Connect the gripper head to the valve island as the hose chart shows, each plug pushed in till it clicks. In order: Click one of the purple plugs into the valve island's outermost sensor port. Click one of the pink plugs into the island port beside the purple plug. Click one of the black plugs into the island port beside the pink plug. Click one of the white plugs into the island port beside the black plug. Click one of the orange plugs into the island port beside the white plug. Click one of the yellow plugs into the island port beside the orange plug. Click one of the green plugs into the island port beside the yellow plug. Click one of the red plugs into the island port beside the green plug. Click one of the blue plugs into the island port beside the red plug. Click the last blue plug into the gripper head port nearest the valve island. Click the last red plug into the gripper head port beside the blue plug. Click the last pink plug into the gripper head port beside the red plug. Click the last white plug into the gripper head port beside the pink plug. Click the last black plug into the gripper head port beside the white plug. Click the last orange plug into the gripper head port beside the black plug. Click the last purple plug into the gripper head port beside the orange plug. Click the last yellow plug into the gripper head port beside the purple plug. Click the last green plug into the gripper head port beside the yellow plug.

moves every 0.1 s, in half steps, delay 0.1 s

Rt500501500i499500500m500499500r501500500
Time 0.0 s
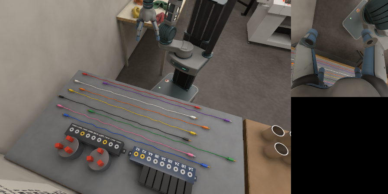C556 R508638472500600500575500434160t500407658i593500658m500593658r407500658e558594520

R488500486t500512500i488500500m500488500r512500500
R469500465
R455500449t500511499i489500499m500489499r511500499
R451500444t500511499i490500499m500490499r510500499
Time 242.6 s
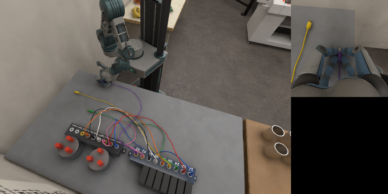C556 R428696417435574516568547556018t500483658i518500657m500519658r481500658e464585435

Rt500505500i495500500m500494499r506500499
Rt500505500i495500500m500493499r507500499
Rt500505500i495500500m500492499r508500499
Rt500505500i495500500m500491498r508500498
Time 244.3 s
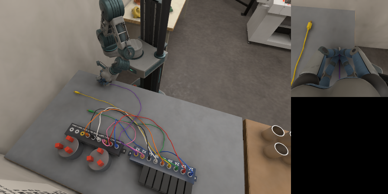C556 R428695417435574516568547556009t500487657i513500658m500515659r485500659e464585435

R500478502m500494497r507500497
R502470500i499500500m500493496r507500496
R504466499r508500496
R504466499m500492496
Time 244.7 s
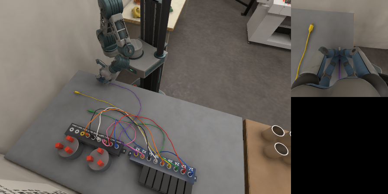C556 R429690417435574516568547556009t500487658i513500658m500515658r485500658e461581440

R502478498m500491496r509500496
R500492500r510500496
Rm500490496
Rm500489495r511500495
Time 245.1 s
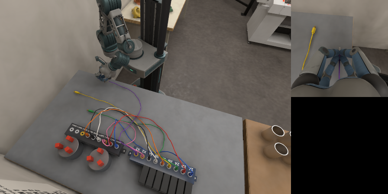C556 R429686417435574516568547556009t500487658i513500658m500515658r485500659e460580441

hold
Rm500488495r512500495
R499498494498502498500m500488494r512500494
R498486475493504493500m500487494r513500494
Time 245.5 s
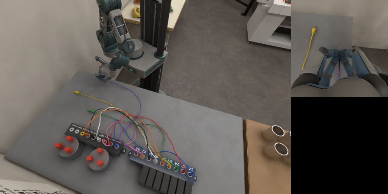C556 R429686416435575516568547556008t500487658i513500658m500515659r485500659e460580441

R495474453486508486500m500487493r513500493
R490468428475516476500m500486493r514500493
R487466411464522467500
R484468405459526462500m500485492r515500492
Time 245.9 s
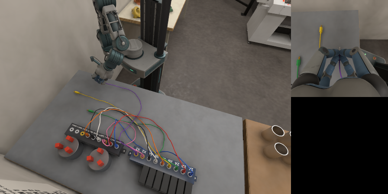C556 R428681405447584511579544544008t500487658i513500658m500515659r485500659e454578444

R484470405459526462500
R484476405457524463500m500484492
R485480407457524461500r516500491
R485482409457526461500m500483491
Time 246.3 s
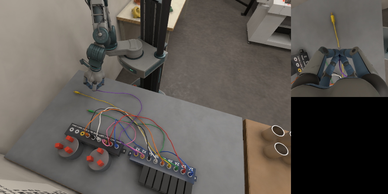C556 R425676382475596489596527513008t500487658i513500658m500515659r485500659e444577450

R485484407457526459500r517500491e465514505
R487490407457524459500m500482490r517500490
R489494411457524459500
R489496409455526459500r518500490
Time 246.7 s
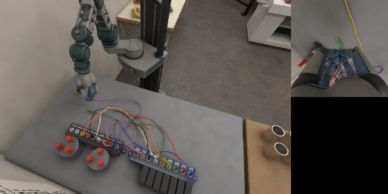C556 R422673362497593463600500491008t500487658i513500658m500514658r485500659e437580449

R489500409455526459500m500481490
R491504410457526459500r519500489
R493508408457524459500m500481489
R493516408457524461500r520500489
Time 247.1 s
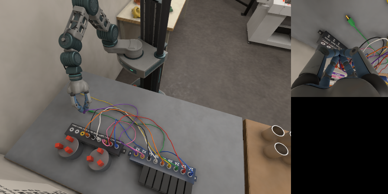C556 R420673341511576436592468477007t500487658i513500658m500514658r485500658e429586442

R494520414461524464500m500480489r520500488
R498526429472516474500r521500488
R502530446482510483500m500480488
R503530462m500479488r522500487
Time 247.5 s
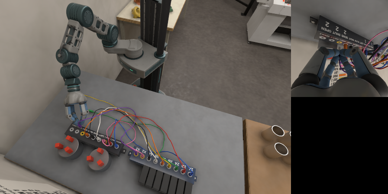C556 R419677325515559421581446475007t500487658i513500658m500514658r485500658e423595431

R503528478497502495500
R503518490
Rm500478487r523500486
R502500500
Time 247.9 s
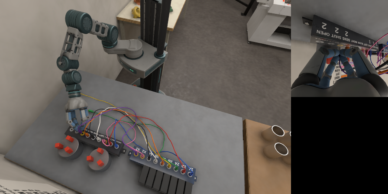C556 R419681322515557420579445475007t500487658i513500658m500514658r485500658e422598427

Rr524500486
hold
Rm500477486r525500485
hold
R500504500501500494500m500476486
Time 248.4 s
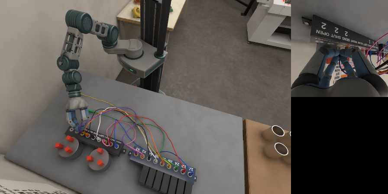C556 R419681322515557420579445475008t500487658i513500658m500514658r485500658e422598427

R500506500501500490500m500476485r526500484
R500506500m500475485
R500504500r527500484
R500504500m500475484r527500483
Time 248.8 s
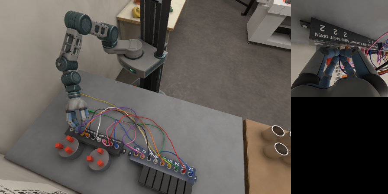C556 R419682322518557420577441475008t500487658i513500658m500514659r485500659e421599427

R500506500m500474484
R500506500r528500483
R502506500m500474483r528500482
Rm500473483r529500482
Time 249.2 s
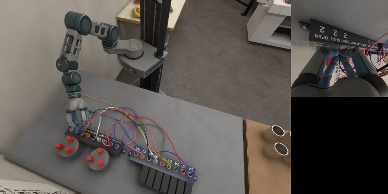C556 R419683322518557420577441475008t500487658i513500658m500514658r486500658e421599426

hold
R500502500m500473482r529500481
Rm500472482r530500481
hold
R500506500m500472481r530500480
R500510500m500471481r531500480
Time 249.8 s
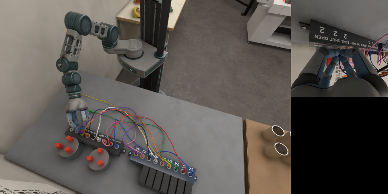C556 R419683322518557420577441475008t500487658i513500658m500514658r486500658e421600426

R500516502
R500522502m500471480r532500479
R500522500m500470480
R500524502506500501500r532500478
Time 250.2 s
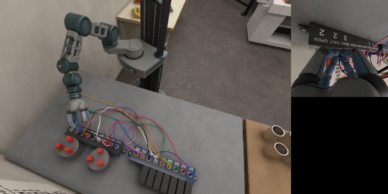C556 R419685322518556419577441476007t500487658i513500658m500514658r486500658e420601425

R500524500520500503500
R500520500536500505500m500470479r533500478
R500514500547500509500m500469479
R500510500553500512500r534500477
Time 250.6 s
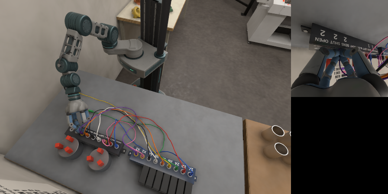C556 R419685322516570431579449466007t500488657i512500657m500514658r486500658e423598423

R500508500545502509500m500468478
R500508502529502506500t500501500i499500500m500471481r531500480
R499508504t500505500i495500500m500490495r511500495
R499504506m500495498r505500498
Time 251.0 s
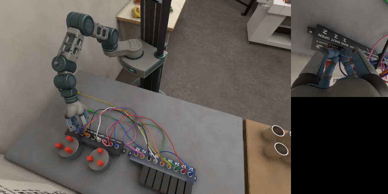C556 R419684322512583446581460457007t500489658i512500658m500515659r485500659e427596419

R499500506t500506499i494500499m500497498r503500498
R500498502t500507499i492500499m500497499
R500496500t500508499m500497499
Rt500508498i491500498r502500499
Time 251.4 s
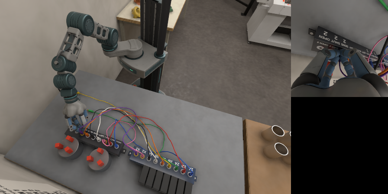C556 R419684323512584447581461456004t500491660i511500661m500514658r486500658e427596419

Rt500510494i486500492m500489495r511500495
Rt500518490i475500485m500479489r522500489
Rt500524484i465500475m500470481r530500481
Rt500525484i464500474m500470480r531500480
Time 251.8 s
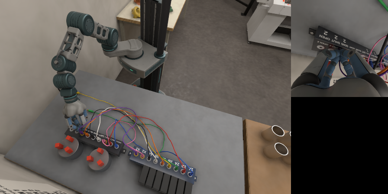C556 R419684323512584447581461456000t500492660i510500660m500511657r488500657e427595419

Rt500520487i470500479m500477484r525500484
R502500502t500506494i487500490m500491494r510500493
R499496508t500493497i504500496m500505499r496500499
R498488514t500495499i503500498m500504501r498500501
R492476525t500489500i510500499m500511501r490500501
